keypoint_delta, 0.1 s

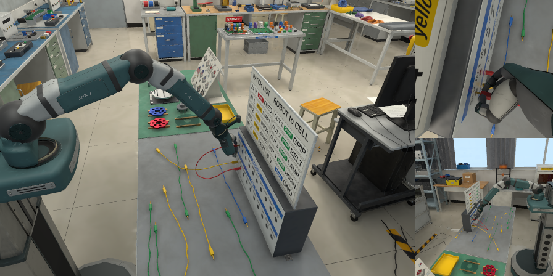R 137 727 953, 45 53 72, 5 79 -61, 1, tips 17 35 106, 18 58 109, 6 45 63. Base. Camera 889, 1 58 81, 100 -1 0

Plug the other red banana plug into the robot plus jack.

R508500502500504498500497503t503516491i504482489m500500500 B500500500
